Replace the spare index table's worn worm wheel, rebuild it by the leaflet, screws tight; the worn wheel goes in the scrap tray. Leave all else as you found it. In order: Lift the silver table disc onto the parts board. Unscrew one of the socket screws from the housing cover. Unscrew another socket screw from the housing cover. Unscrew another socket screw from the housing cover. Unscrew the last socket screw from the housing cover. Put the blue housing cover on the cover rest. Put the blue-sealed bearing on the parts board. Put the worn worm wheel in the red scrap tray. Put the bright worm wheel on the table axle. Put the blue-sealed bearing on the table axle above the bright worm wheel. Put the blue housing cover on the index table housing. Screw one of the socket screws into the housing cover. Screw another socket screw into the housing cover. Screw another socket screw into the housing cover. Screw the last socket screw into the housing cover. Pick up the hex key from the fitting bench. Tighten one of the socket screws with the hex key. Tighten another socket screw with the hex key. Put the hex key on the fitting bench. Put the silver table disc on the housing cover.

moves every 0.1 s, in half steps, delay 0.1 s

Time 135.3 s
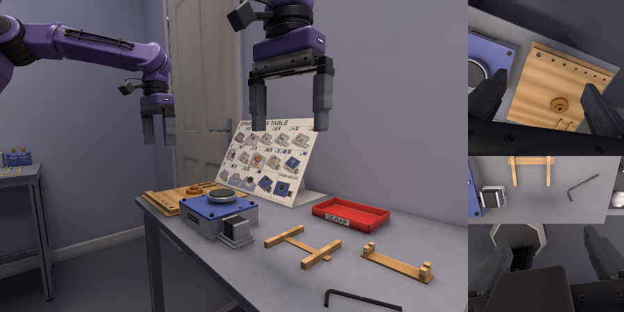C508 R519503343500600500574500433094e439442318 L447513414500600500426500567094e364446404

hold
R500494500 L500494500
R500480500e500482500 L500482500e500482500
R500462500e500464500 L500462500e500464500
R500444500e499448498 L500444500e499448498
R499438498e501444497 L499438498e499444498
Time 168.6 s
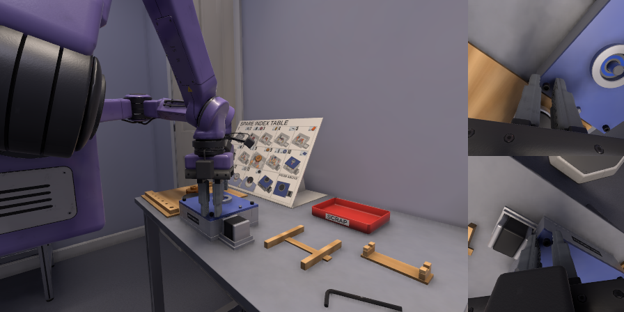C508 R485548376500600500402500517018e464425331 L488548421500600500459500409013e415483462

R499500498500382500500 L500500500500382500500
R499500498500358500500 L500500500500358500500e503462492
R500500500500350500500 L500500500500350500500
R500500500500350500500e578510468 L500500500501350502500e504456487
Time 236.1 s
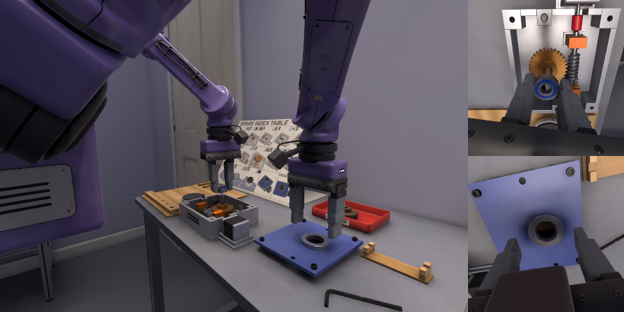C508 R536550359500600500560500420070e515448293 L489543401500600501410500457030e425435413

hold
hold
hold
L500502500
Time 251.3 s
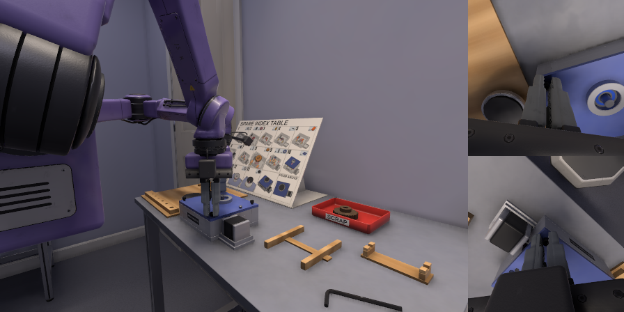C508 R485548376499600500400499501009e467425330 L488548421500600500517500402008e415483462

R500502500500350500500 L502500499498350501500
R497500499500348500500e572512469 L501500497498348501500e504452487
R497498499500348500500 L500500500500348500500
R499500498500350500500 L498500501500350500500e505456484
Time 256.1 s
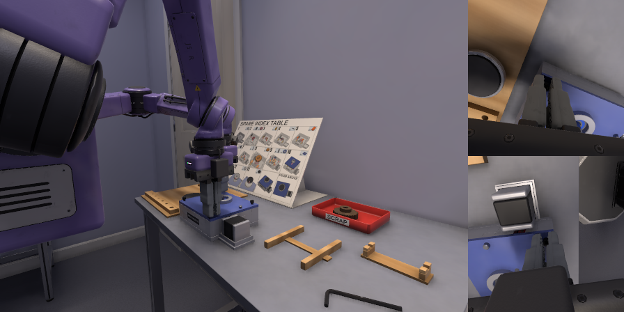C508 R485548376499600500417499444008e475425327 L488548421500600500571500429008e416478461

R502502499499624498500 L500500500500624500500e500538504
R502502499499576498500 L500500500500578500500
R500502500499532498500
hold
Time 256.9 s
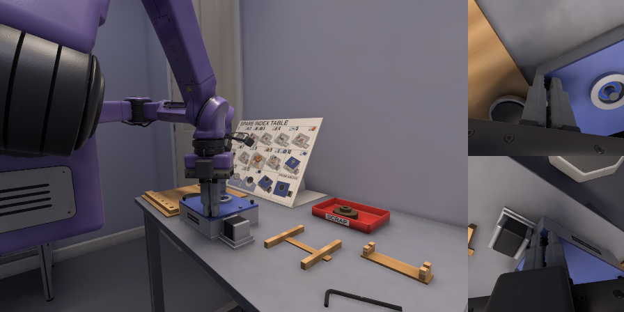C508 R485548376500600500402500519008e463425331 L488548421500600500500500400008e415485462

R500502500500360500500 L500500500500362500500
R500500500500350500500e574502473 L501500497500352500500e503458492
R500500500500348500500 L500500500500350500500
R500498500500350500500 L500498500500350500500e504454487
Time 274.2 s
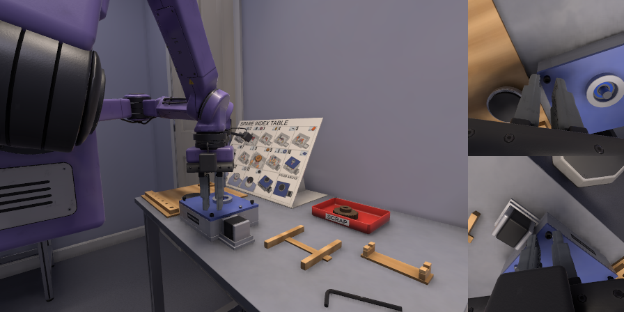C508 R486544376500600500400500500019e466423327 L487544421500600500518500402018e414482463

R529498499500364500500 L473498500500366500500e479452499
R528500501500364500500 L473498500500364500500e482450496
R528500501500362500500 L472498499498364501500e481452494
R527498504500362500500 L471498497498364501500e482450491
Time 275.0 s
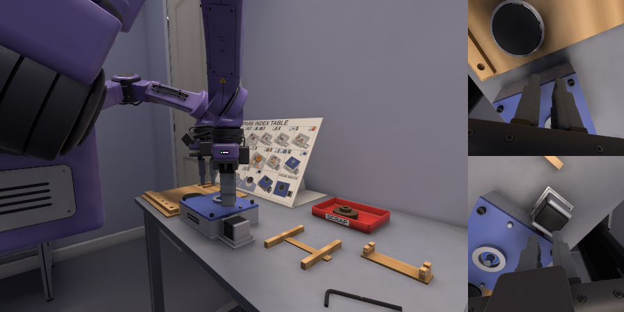C508 R495543376500600500501500400019e495430315 L478543421501600500599499516018e407465461

R525500509502362499500 L474498489500364500500e489448479
R524500512502362499500 L476498488498364501500e491446473
R523500513502362499500 L477500485498364501500e493444470
R522500516499364498500 L478500484500364500500e497442463
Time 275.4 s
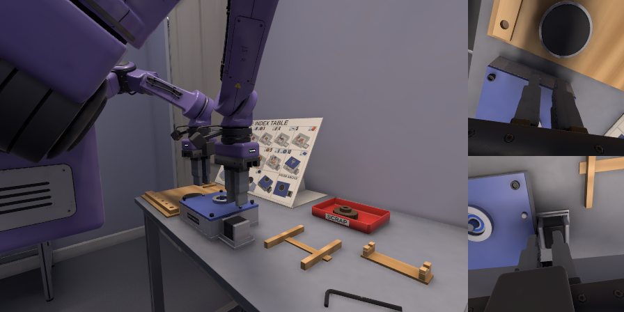C508 R499543378500600500573500432019e508440309 L473543419500600500557500582018e406456458

R521500518499364498500 L479500482500364500500e500440457
R519500519499362498500 L481498481500364500500e501440450
R517500520500362500500 L481498481498362501500e503440444
R517500520500362500500 L483498480498362501500e505440436
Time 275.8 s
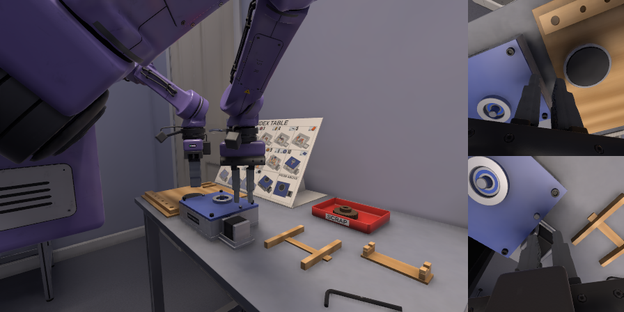C508 R503543381500600500600500506019e517450307 L470543416500600500480500598018e405446451

R516500523500362500500 L484498477500364500500e506440429
R515500524500362500500 L487500475500364500500e510444423
R511498526500362500500 L489500474500364500500e509448417
R508498525500362500500 L492500475500364500500e511452413
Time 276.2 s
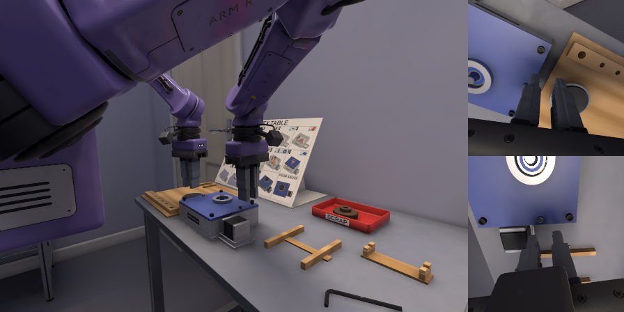C508 R506543384500600499564500577019e522459307 L467542412500600500416500554018e406436439

R508500525502362499500 L492498475500364500500e509456410
R507500526502362499500 L491498473500364500500e508462408
R508500528500362500500 L491498473500364500500
R508500528500362500500 L492500472500364500500
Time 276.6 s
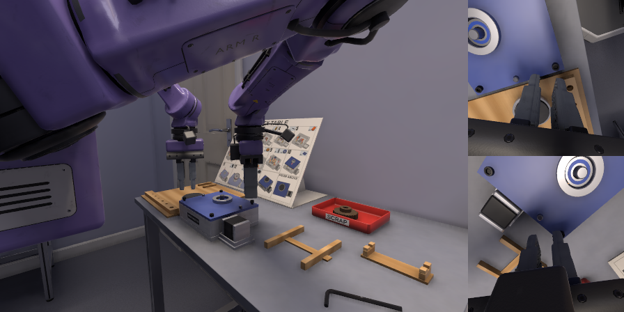C508 R507542389500600500488500599019e525468309 L466542408500600500403500476018e408428424

R507500526500370500500 L494500476500372500500
R505500518500408500500 L496500484500408500500e501490441
R503500510500450500500 Le499496476
hold
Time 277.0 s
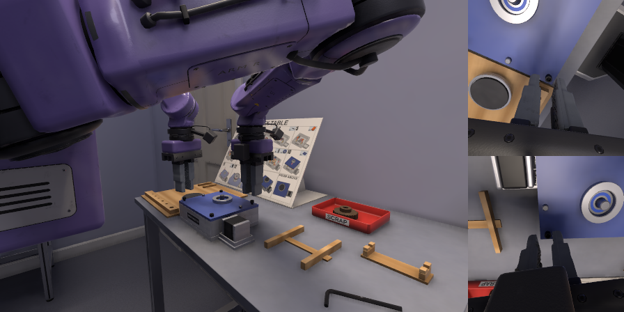C508 R509542393500600500424500565019e526473312 L465542404500600501444500417018e409424408

hold
hold
L499500498
hold
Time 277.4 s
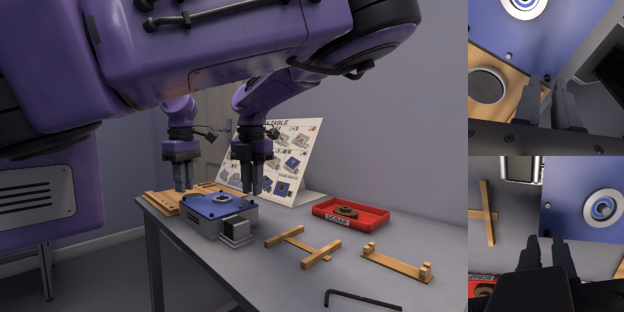C508 R509542394500600499419501559019e526474313 L464542404500600500450500413018e409424408

R500502500 L499502498
R500514500 L500514500
R500528500 L499528498
R500532500 L500532500
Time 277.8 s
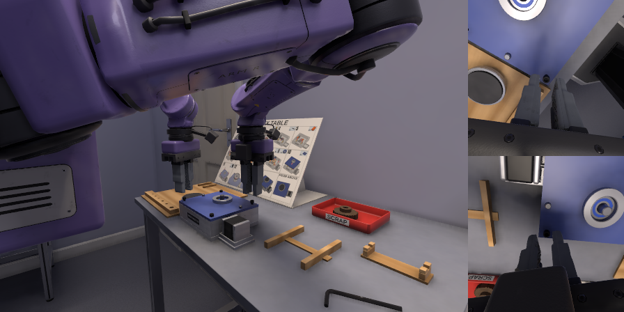C508 R509543393500600500420500559019e526474313 L464543403500600500450500414018e409425408

R500528500 L500528500
Re504516498
hold
hold
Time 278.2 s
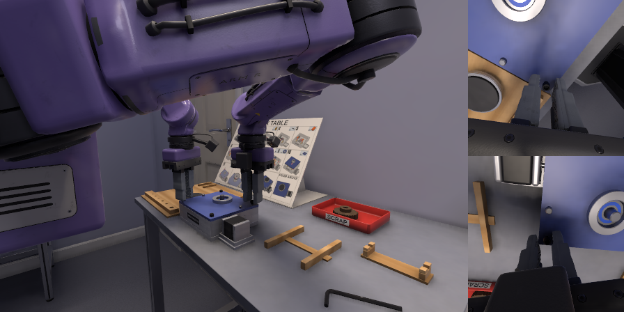C508 R509548393500600499420501559019e527477313 L464548403500600500450500414018e413426407

R499500498
hold
hold
R500500500502550499482 L500500500500548500482
R500500500502598499500 L500500500500598500500
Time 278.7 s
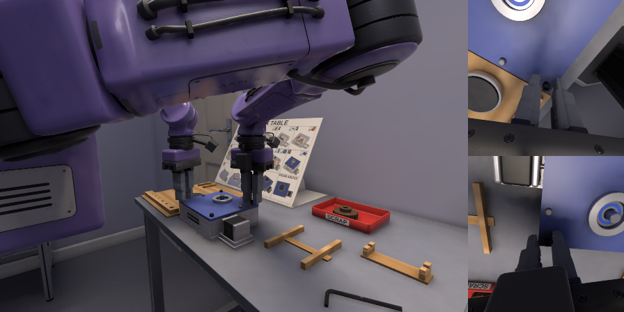C508 R509548393500600500420500559019e527478313 L464548403500600500450500414018e413426407

R500500500500638500500e489458506 L499500498500636500500e497514581
R500500500500650500500 L500500500498648501500
R500500500500652500500e485454510 L500502500498650501500
R500500500500650500500 L500502500498652501500
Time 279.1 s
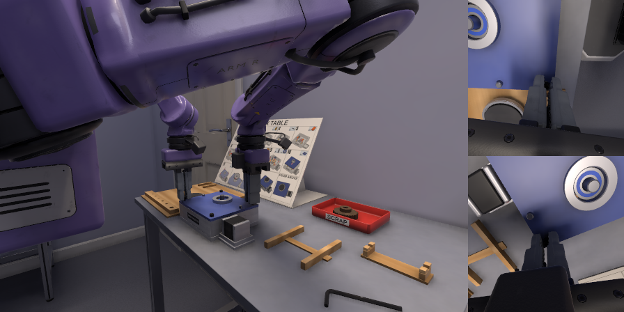C508 R508548393500600500473500596009e526472314 L464548403500600501408500462008e413428417

R500500500500650500500e481456512 L500502500497650499500e493542591
R500500500500650500500 L500502500498650501500
R500500500500652500500 L500502500498650501500e494554589
R500500500500652500500 L500502500500650500500
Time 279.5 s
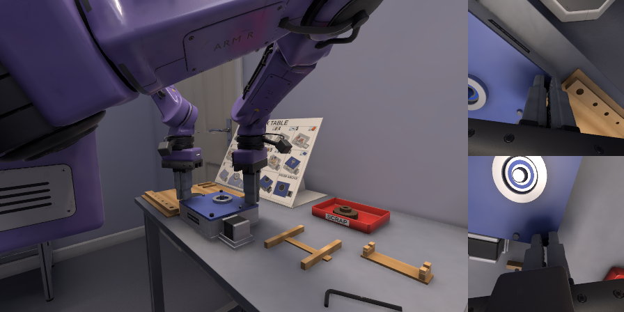C508 R508548393500600500557500582009e522463316 L464548403500600500412500548008e412434432

R500500500500652500500e469450518 L500502500498650501500e495564581
R500500500500650500500 L500502500498650501500
R500500500500650500500 L500502500498650501500e497566567
R500500500500650500500 L500502500500650500500
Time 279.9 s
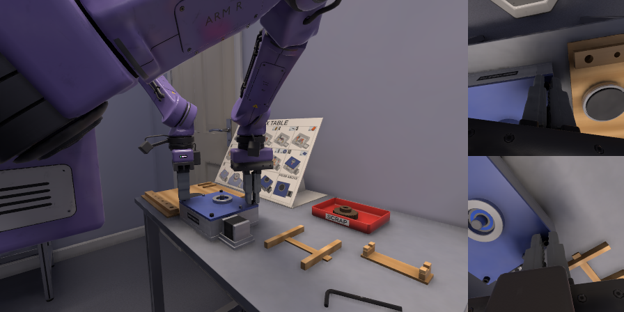C508 R508548393500600500600500507009e517455319 L464548403500600500481500598007e411444445

R500500500500650500500e454452528 L500502500500650500500e495564552
R500500500500650500500 L500502500500652500500
R500500500500650500500 L500502500498652501500e495566543
R500500500500650500500 L500502500498650501500
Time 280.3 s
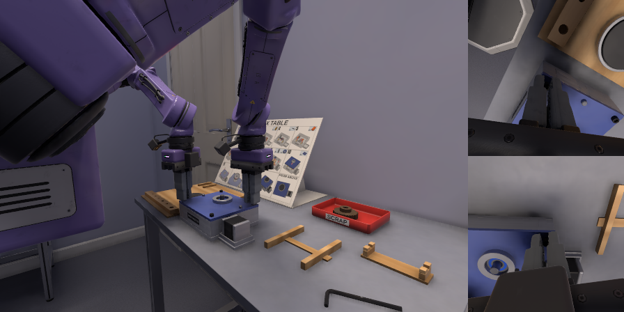C508 R508548393500600500569500427009e509446324 L464548403500600501564500577007e410454454

R500500500500650500500e440460536 L500502500498650501500e497560533
R500500500500650500500 L500502500499650498500
R500500500500650500500 L500502500499650498500e497556524
R500500500500650500500 L500502500499650498500e496556522
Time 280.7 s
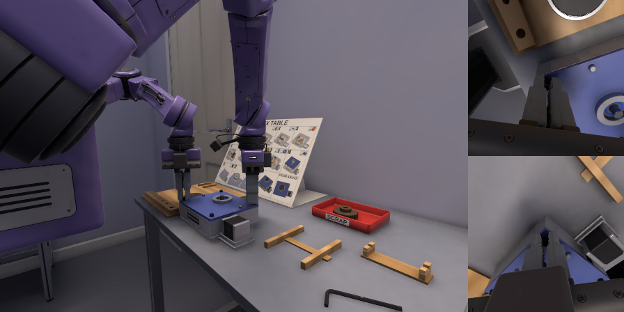C508 R508548393500600500487500401009e499439330 L464548403500600500600500499007e410464460

R500500500499650498500 L500502500500650500500
R502500499499650498500e431484540 L500502500500652500500e498556517
R502500499499650498500 L500502500500652500500
R502500499499634498500 L500502500500634500500e498550513
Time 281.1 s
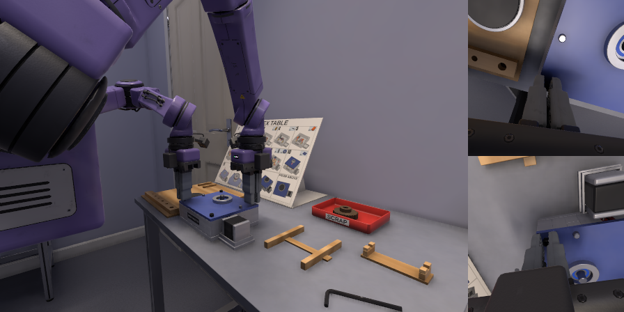C508 R508548393500600500415500447009e487435337 L464548403500600500562500422007e409472463

R502500499499552498500 L500502500500552500500
R502500499499458498510e520502490 L500502500500458500510
R500500500500384500509 L500502500500386500500e502464490
R500500500500356500500 L499500498500356500500
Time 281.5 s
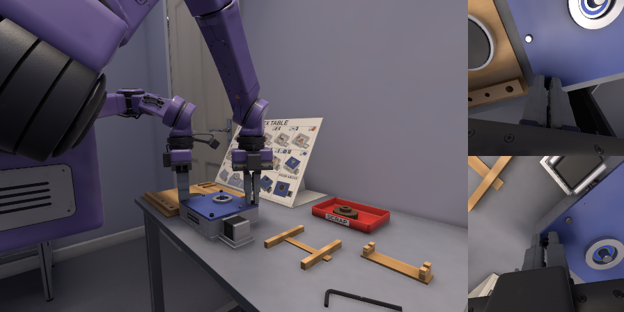C508 R509548393500600500401500487011e481434340 L464548403500600500524500403015e409477464

R500500500500350500500 L501500497500348500500e502450486
R500500500500350500500 L499498498500348500500
R500500500500350500500e570524461 L500500500498348501500e503450480
R502500499500350500500 L500498500500350500500
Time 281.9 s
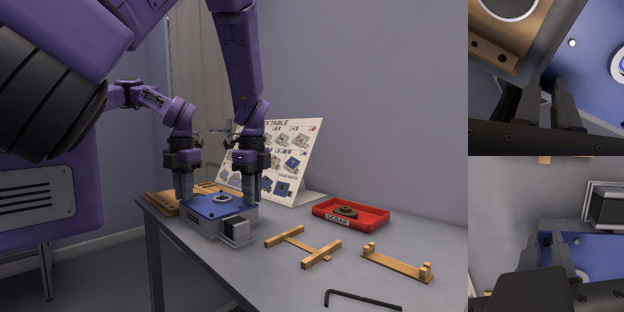C508 R508548393500600500445500417018e493436334 L464548403500600500589500455017e409469462

R502500499500350500500e569536460 L500500500500350500500e503448476
R500500500500350500500 L500500500500350500500
R500500500500350500500e564546462 L500500500500350500500e502448470
R501500502500350500500 L500498500500350500500
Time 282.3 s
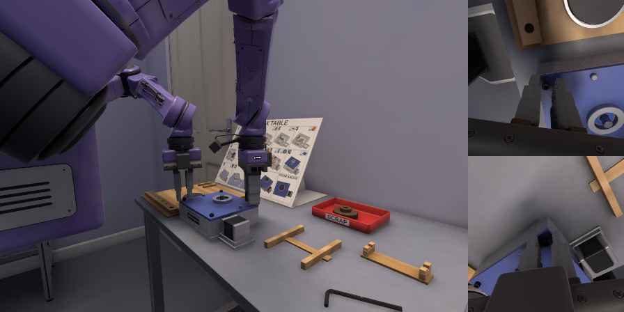C508 R509548393500600500530500405018e504442327 L464548403500600500592500540017e410459458

R500500500500350500500e557552466 L500498500498348501500e504444460
R500500500500350500500 L500498500498348501500
R500500500500350500500e546554472 L500500500500348500500e504444451
R500500500500350500500 L500500500500350500500
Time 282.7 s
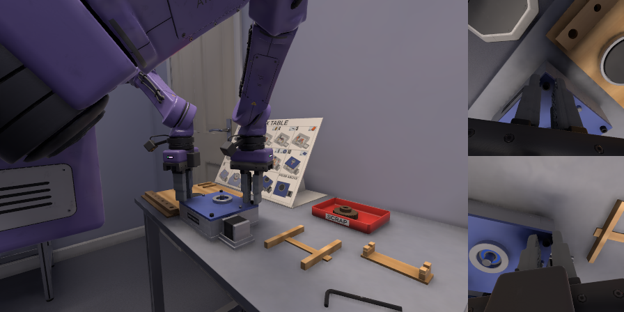C508 R509548393500600500593500463018e514450321 L464548403500600500527500596017e410449451

R500500500500350500500e537556476 L500500500500350500500e504444439
R500500500500350500500 L500498500500350500500
R500500500500350500500e530554480 L500498500500350500500e504446426
R500500500500350500500 L500500500500350500500
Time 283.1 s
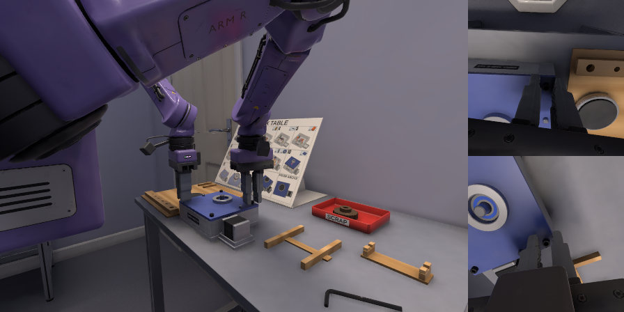C508 R509548393500600500588500548018e520459318 L464548403500600500442500582017e411439440

R500500500500350500500e523552484 L500500500500350500500e506456420
R500500500500350500500 L500500500500350500500
R500500500500350500500 L500498500500350500500
R500500500500348500500e516548487 L500500500500350500500e503472415
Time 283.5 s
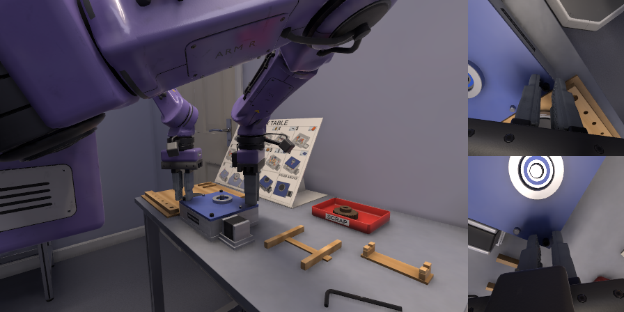C508 R509548393500600500518500598018e524468315 L464548403500600500400500507017e412431426

R500500500500348500500 L500500500500350500500
R500500500500366500482 L500500500500366500482
R500500500502448499500e505516493 L501498502500448500500
R500500500502542499500 L498500501500542500500
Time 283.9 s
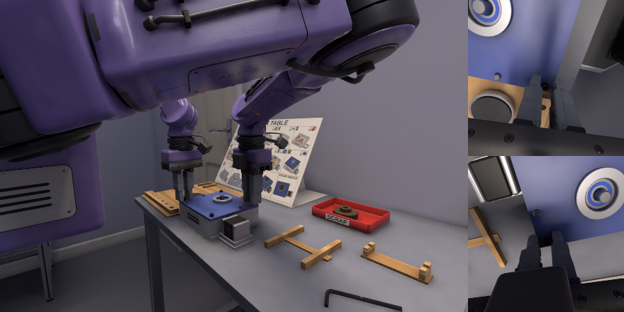C508 R509548394500600500437500577009e527475314 L464548403500600500431500428008e413427411

R500500500500614500500e493470504 L498500501500616500500
R500500500500644500500 L498500501500644500500
R500500500500652500500e487456509 L498500501500652500500e494526589
R500500500500652500500 L500500500500652500500
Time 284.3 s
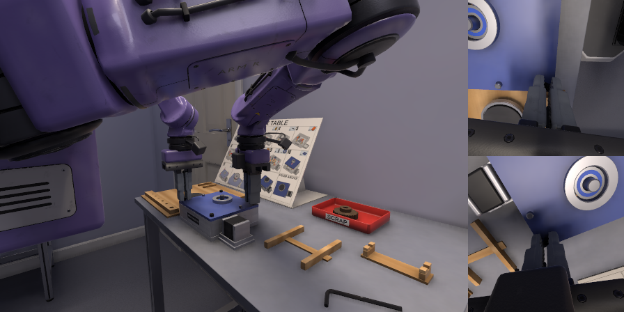C508 R509548393500600500472500596009e526472314 L464548403500600500408500462008e413428417

R500500500500652500500 L500500500498650501500
R500500500500652500500e478452514 L500500500498650501500e492548592
R500500500500650500500 L500500500498650501500
R500500500500650500500 L500500500498650501500e492560588
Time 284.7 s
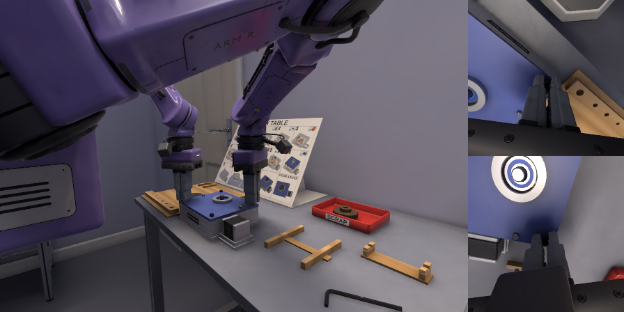C508 R509548393500600500558500582009e522463316 L464548403500600501412500548008e412434431

R500500500500650500500 L500500500498650501500
R501500502500652500500e466450522 L502500499498650501500e493562573
R501500502500652500500 L502500499498650501500
R501500502500650500500 L502500499498650501500e496564561
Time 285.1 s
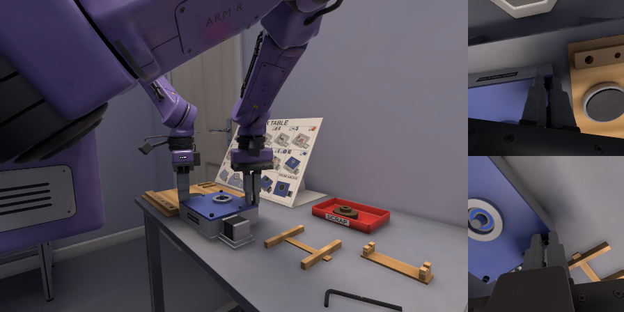C508 R508548393500600500600500508009e517455319 L464548403500600500482499598008e411444445

R501500502500650500500 L502500499497650499500
R501500502500650500500e450452530 L502500499497650499500e494564548
R501500502502652499500 L502500499499650498500
R503500501502650499500e443458534 L502500499500650500500e496560536
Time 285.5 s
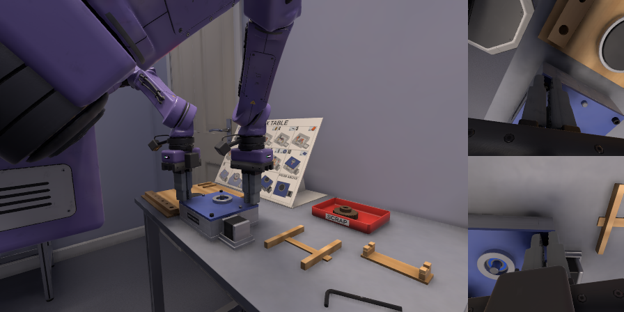C508 R508548393499600500569500428009e509446324 L464548403500600500564500577008e410454454

R503500501499650498500 L502500499500652500500
R503500501499650498500e437464539 L502500499500652500500e495558530
R503500501499652498500 L502500499499652498500
R502500499501652497500 L499500498497650499500e494556523
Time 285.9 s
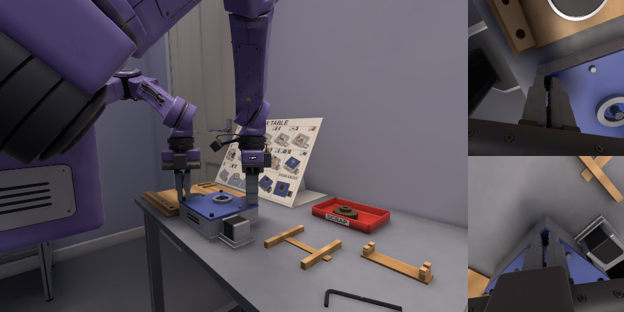C508 R508548393499600500488500401009e499439330 L464548403500600500600500498008e410464459

R502500499499650498500 L499500498498650501500
R502500499499650498500e431484540 L499500498500650500500e496554518
R502500499499650498500 L499500498500650500500
R502500499499642498500 L499500498500642500500e495552516
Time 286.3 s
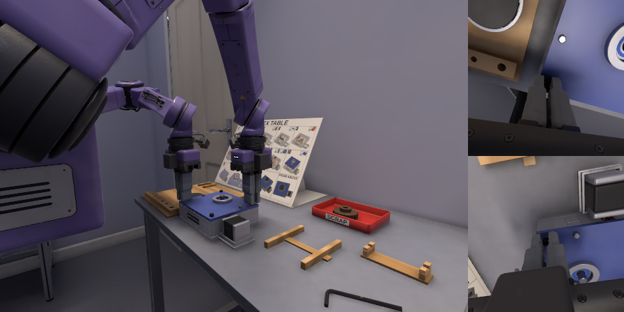C508 R508548393499600500415499447009e488435336 L464548403500600500562500422008e409472463

R502500499499602498500 L500500500500602500500
hold
L500498500500518500500
hold
